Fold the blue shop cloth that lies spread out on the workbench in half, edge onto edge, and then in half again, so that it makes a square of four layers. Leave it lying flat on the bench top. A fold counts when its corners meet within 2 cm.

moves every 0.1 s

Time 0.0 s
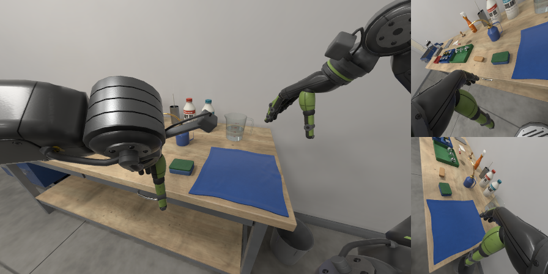C528 R558535340500600500454500589096t515488623i521606624m504606625r487607622l472604602e618536290 L473559311500600499548499412096t515512623i521394624m504394625r487393622l472396602e414508260 E472528

R499499499 L499499499
E490506
E467519
E441534
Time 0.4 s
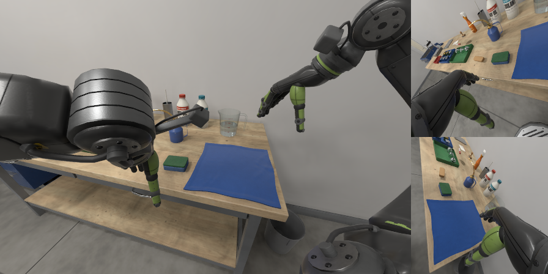C530 R549534344500600500447500585096t515488623i521606624m504606625r487607622l472604602e613535299 L467558308500600499554499416096t515512623i521394624m504394625r487393622l472396602e412507254 E467531

E429541
E438535
hold
hold
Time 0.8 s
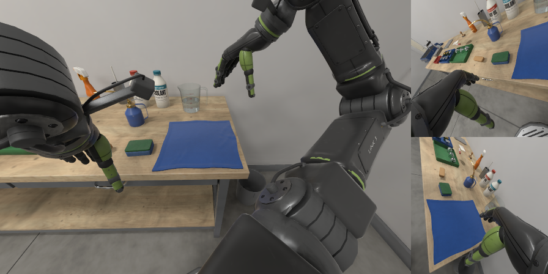C538 R521531354500600500428500570096t515488623i521606624m504606625r487607622l472604602e594532325 L450555299500600499573499431096t515512623i521394624m504394625r487393622l472396602e409505233 E453538

hold
hold
hold
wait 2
R483506512500497500500t500510501i500490501m500489500r500489500l500492504
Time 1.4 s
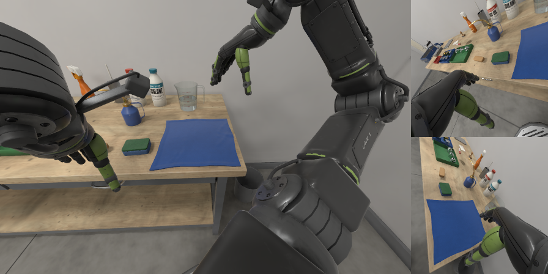C539 R519531354500600500427500569096t515488623i521606624m504606625r487607622l472604602e593532326 L449555299500600499573499432096t515512623i521394624m504394625r487393622l472396602e409505232 E453539

R468514526500493500500t500512501i500488501m500488500r500488500l500491505
R462520531500492500500t500513501i500487500m500488500r500489500
R462521531500492500500t500512500i500489500m500488500r500488500l501493503
R462522530501492501500t500512500i500488500m500488500r500488500l501491503
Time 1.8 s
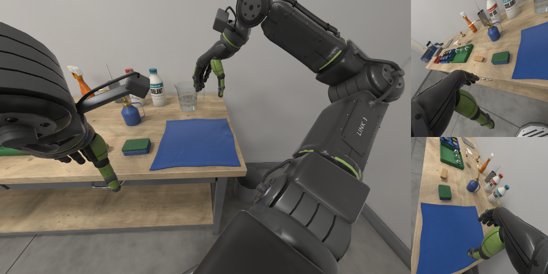C539 R505539366501600499420501560073t515503625i521590625m504591625r488592622l472595607e587524328 L449555299500600499573499432096t515512623i521394624m504394625r487393622l472396602e410505232 E453539

R463522529501492501500t500512500i500488500m500488500r500488500l500490502
R464523529501492501500t500511500i500489500m500488500r500488500l500487501
R465525529501492501500t500504500i500498500m500499500r500494500l500492500
R465526528501493501500t501518497i500491499m500496499r500495500l500494500
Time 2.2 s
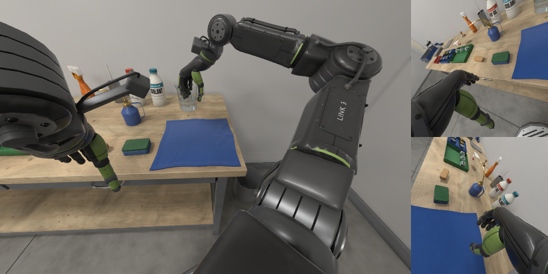C539 R488551381501600500413501549047t515516624i521577625m504579625r488577622l473579609e576517334 L449555299500600499573499432096t515512623i521394624m504394625r487393622l472396602e410505232 E453539

R465527528500493501500t500503500i500497500m500497500
R466528527500492501500t500502500m500498500
R467529526501492502500t499495501m500498500
R467529526501492502500i500501500
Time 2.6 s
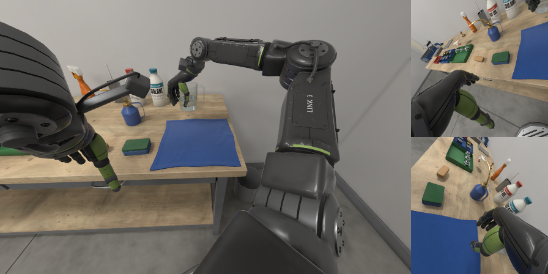C539 R474564393501600499408501538039t515520624i521574625m504576625r488575622l472577610e560517341 L449555299500600499573499432096t515512623i521394624m504394625r487393622l472396602e410505231 E453539

R468529526501492501500m500498500
R468530525501492501500t500499500
R468532525501492501500
R469533524501492501500
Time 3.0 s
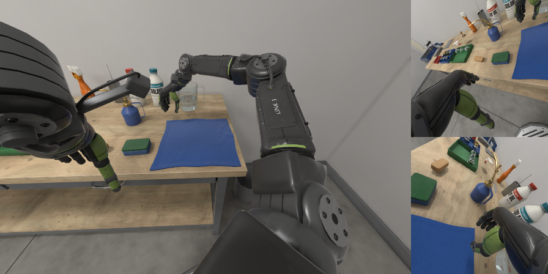C539 R461578404501600499404501527040t515519624i521574625m504574625r488575622l472577610e542524349 L449555299500600499573499432096t515512623i521394624m504394625r487393622l472396602e410505231 E453539

R472533521501493501500
R484520512501496501500
R495506503
hold
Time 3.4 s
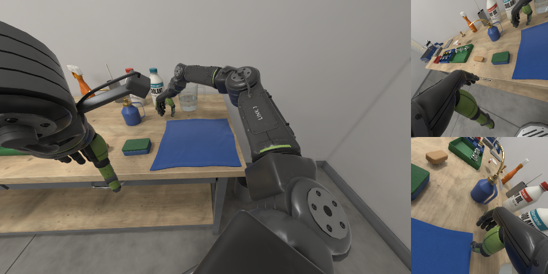C539 R455586409500600500402500522040t515519624i521574625m504574625r488575622l472577610e530532351 L450555298500600499573499432096t515512623i521394624m504394625r487393622l472396602e410504231 E453539

L501499498
hold
hold
hold
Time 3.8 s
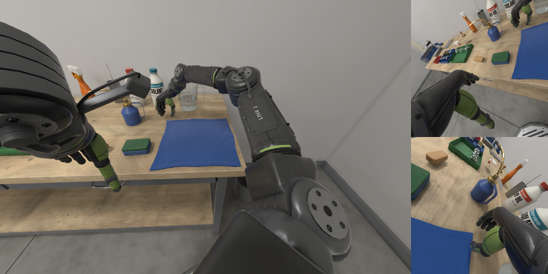C539 R455586409500600500402500522040t515519624i521574625m504574625r488575622l472577610e530532352 L449555299500600499573499432096t515512623i521394624m504394625r487393622l472396602e410505231 E453539

R500498498
R500497498
hold
hold
hold
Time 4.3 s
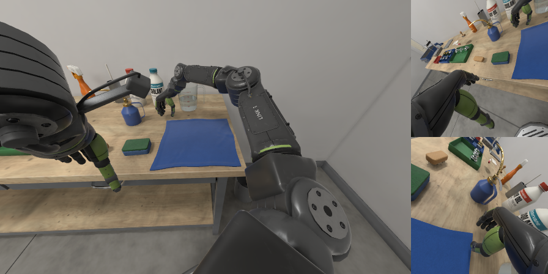C539 R455586409500600500402500522040t515519624i521574625m504574625r488575622l472577610e530532352 L449555299500600499573499432096t515512623i521394624m504394625r487393622l472396602e410505231 E453539

R500509493
R501518490
R501519492e503502501
R501515497e498502501
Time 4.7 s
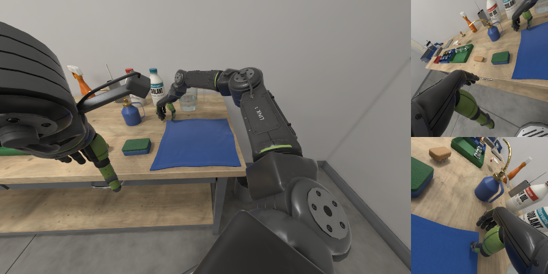C539 R455592407500600500402500522040t515519624i521574625m504574625r488575622l472577610e532532352 L449555299500600499573499432096t515512623i521394624m504394625r487393622l472396602e410505231 E453539

R500508498e498501500
hold
hold
hold
R500504499
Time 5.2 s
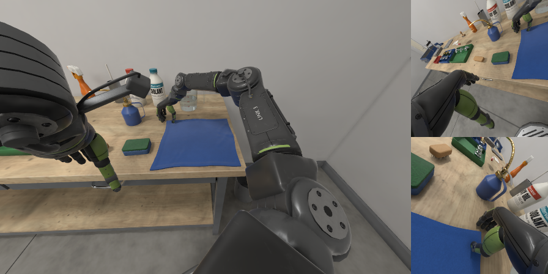C539 R455594407500600500402500522040t514519624i521574625m504574625r488575622l472577610e531532352 L449555299500600499573499432096t515512623i521394624m504394625r487393622l472396602e410505232 E453539

R500506499t501500500
hold
Rt501501501
hold
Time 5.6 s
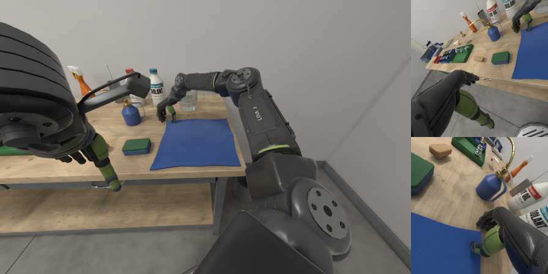C539 R455594407500600500402500522041t515518624i521574625m504574625r488575622l472577610e531533352 L449555299500600499573499432096t515512623i521394624m504394625r487393622l472396602e410505232 E453539

R501506498
Rt501502500
hold
Rt501506500i500495500m500495500r500495500l500497500
Rt501505500
Ri500495500m500495500r500495500l500496500
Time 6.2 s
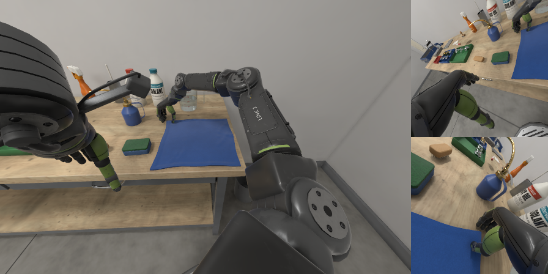C539 R455594407500600500402500522036t514520625i521571625m504571625r488572622l472575610e531532352 L449555299500600499573499432096t515512623i521394624m504394625r487393622l472396602e410505232 E453539

Rt501500500i500495500m500495500r500495500l500496500
Ri500495500m500495500r500495500l500496500
Ri500495500m500495500r500494500l500496500
R501506499i500495500m500495500r500494500l500495500
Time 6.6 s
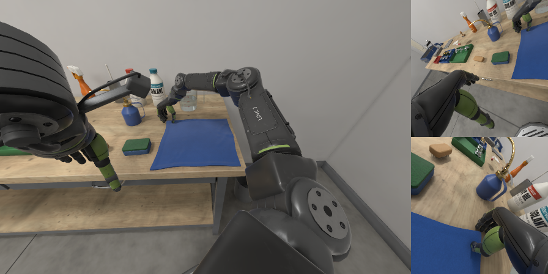C539 R455594407500600500402500522031t514519624i521565625m504565625r488565622l472571610e531532352 L449555299500600499573499432096t515512623i521394624m504394625r487393622l472396602e410505232 E453539

Ri500495500m500495500r500494500l500495500
Ri500495500m500495500r500494500l500494500
Ri500495500m500495500r500494500l500494500
Ri500495500m500495500r500494500l500494500
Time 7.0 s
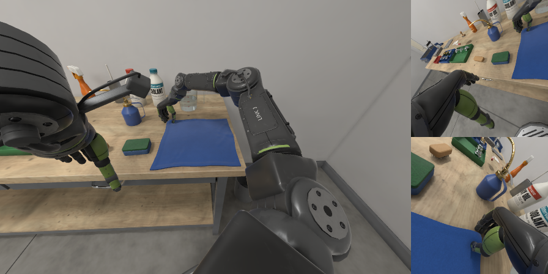C539 R455594407500600500402500522025t514519624i521560625m504559625r488559622l472564610e531532352 L449555299500600499573499432096t515512623i521394624m504394625r487393622l472396602e410505232 E453539

Ri500495500m500495500r500494500l500494500
Ri500494500m500495500r500494500l500494500
Ri500494500m500495500r500494500l500494500
Ri500494499m500495500r500495499l501494500
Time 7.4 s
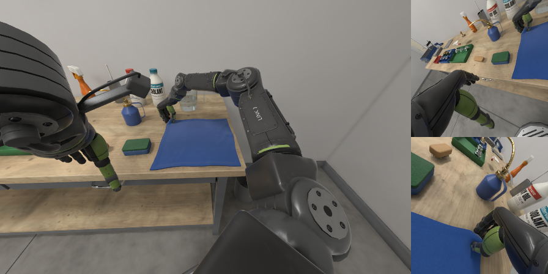C539 R455594407500600500402500522018t515519624i521553626m504553626r487550622l472556610e531532352 L449555299500600499573499432096t515512623i521394624m504394625r487393622l472396602e410505232 E453539

Ri500494499m500494500l501494499
Rt501513499i499494498m500498499l500495499
Rt503531492i498487494m500494496r500499500
Rt505546482i497479489m501490494
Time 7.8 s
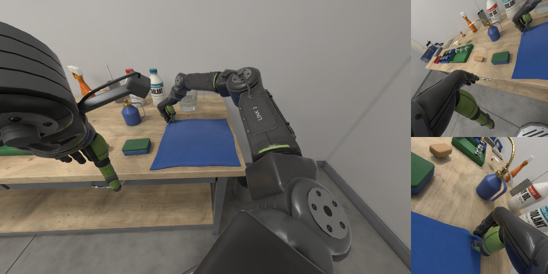C539 R455594407500600500402500522010t515522624i520546624m504548625r487547621l472550609e531533352 L449555299500600499573499432096t515512623i521394624m504394625r487393622l472396602e410505232 E453539

Rt506545478i498479488m501488494
hold
Rt506544478m502488494
Rt506544477m501488493
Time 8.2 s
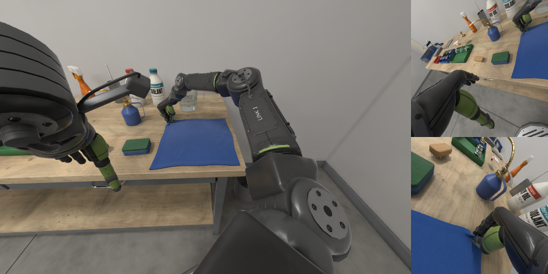C539 R455594407500600500402500522000t515530624i521545624m504546625r487547621l472549609e531533352 L449555299500600499573499432096t515512623i521394624m504394625r487393622l472396602e410505232 E453539

R501505498
Rt506545477
R501506497
hold
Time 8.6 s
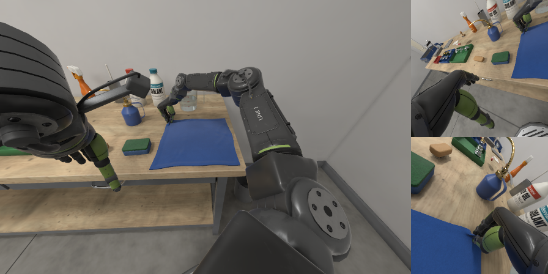C539 R455594407500600501402500522000t516531624i521546624m504546625r487547621l472549609e532532352 L449555299500600499573499432096t515512623i521394624m504394625r487393622l472396602e410505232 E453539

hold
R502506498
hold
R502506497
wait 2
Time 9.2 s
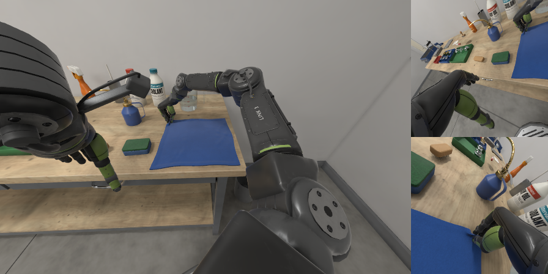C539 R456594407499600501402499522000t516532624i521546624m504546625r487547621l472549609e532532352 L449555299500600499573499432096t515512623i521394624m504394625r487393622l472396602e410505232 E453539

hold
R503504497
R507496496
R512485496t505544476
R521471495500498502500
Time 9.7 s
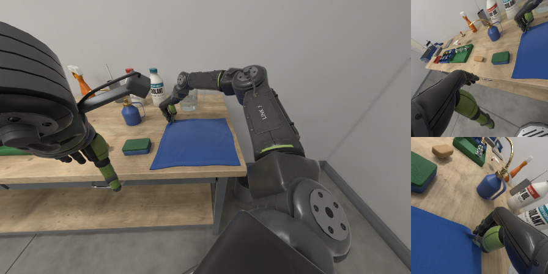C539 R458592406500600500402500522000t516532624i521546624m504546625r487547621l472549609e536531351 L450555299500600499573499432096t515512623i521394624m504394625r487393622l472396602e410505231 E453539

R529461494500495505500
R536461495501495506500e538492494
R539465497501495506500
R542471498500495506500
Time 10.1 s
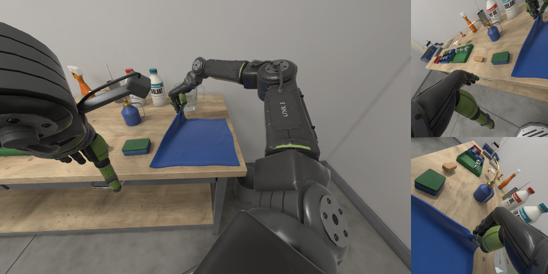C539 R472576405492600501402491515000t516532624i521547624m504546625r487547621l472549609e552527349 L449555299500600499573499432096t515512623i521394624m504394625r487393622l472396602e410505232 E453539

R546477500500494506500
R549483501500494506500
R550490502500495505500
R550498504501495505500
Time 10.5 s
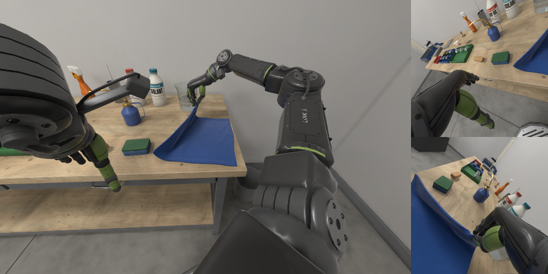C539 R493570405483598500402483507000t516533624i521547625m504546625r487547621l472549609e567533345 L449555299500600499573499432096t515512623i521394624m504394625r487393622l472396602e410505231 E453539

R549506506501495505500
R547515508500495506500
R543522508500495506500
R536531509500495505500
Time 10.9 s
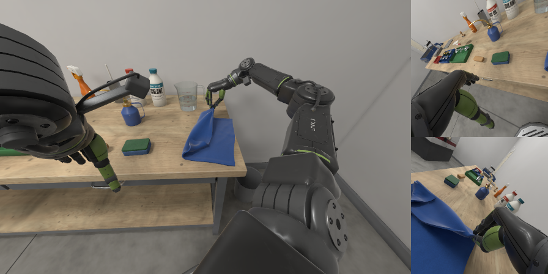C539 R513576408474596500404474500000t516533624i521547625m504546625r487547621l472549609e575542343 L449555299500600499573499432096t515512623i521394624m504394625r487393622l472396602e409505231 E453539

R529535509501496505500
R516530505501497503500
R505521500
R500510498
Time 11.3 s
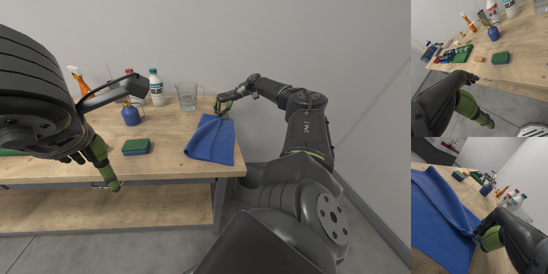C539 R521589411469595499405469495000t516533624i521547625m504546625r487547621l472549609e574546344 L449556299500600499573499432096t515512623i521394624m504394625r487393622l472396602e409505231 E453539

R500502498
hold
hold
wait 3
R500497498
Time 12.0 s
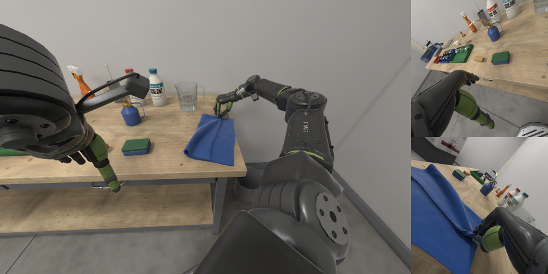C539 R521590411469595499405469495000t516533624i521547625m504546625r487547621l472549609e574546344 L449555299500600499573499432096t515512623i521394624m504394625r487393622l472396602e409505231 E453539

hold
hold
hold
R500480492500503500500
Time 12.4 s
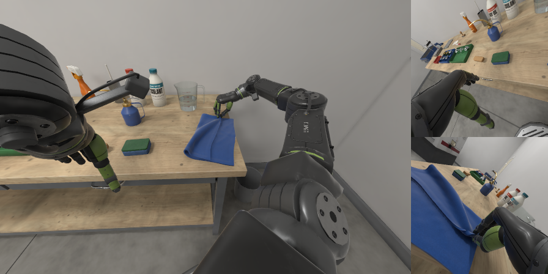C539 R521589411470595499405470496000t516533624i521547625m504546625r487547621l472549609e574546344 L449556299500600499573499432096t515512623i521394624m504394625r487393622l472396602e409505231 E453539

R501461487500506500500
R504454483500507500500
R507456482500507500500
R510457483500507500500
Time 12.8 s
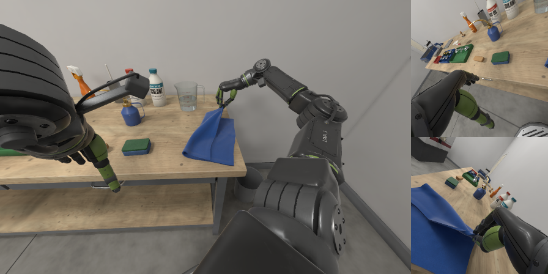C539 R523570405469595503405469506000t516533624i521547625m504546625r487547621l472549609e584549338 L449555299500600499573499432096t515512623i521394624m504394625r487393622l472396602e409505231 E453539

R513459483500507500500
R517462481500507500500
R519467481499506500500
R513479487499504500500
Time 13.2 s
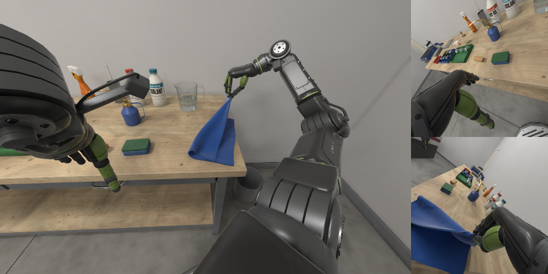C539 R530555398469595506406469516000t516534624i521547625m504546625r487547621l472549609e588555335 L449555299500600499573499432096t515512623i521394624m504394625r487393622l472396602e409505231 E453539

hold
hold
hold
hold
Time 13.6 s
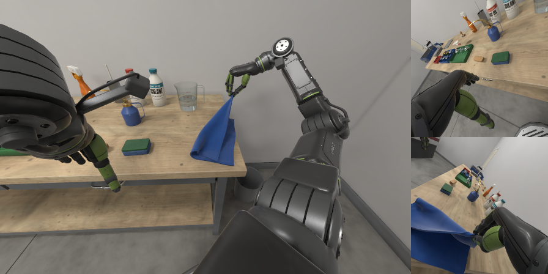C539 R530555397469595505406469517000t516534624i521547625m504546625r487547621l472549609e588555335 L449555299500600499573499432096t515512623i521394624m504394625r487393622l472396602e409505231 E453539

hold
hold
hold
hold
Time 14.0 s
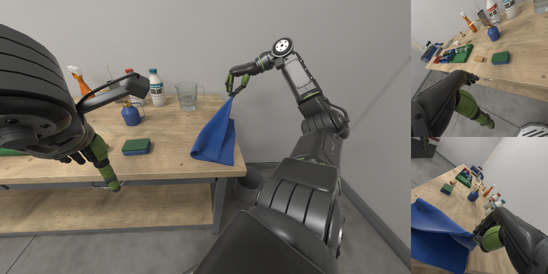C539 R530555397469595505406469517000t516534624i521547625m504546625r487547621l472549609e588555335 L449555299500600499573499432096t515512623i521394624m504394625r487393622l472396602e409505231 E453539

hold
hold
hold
hold
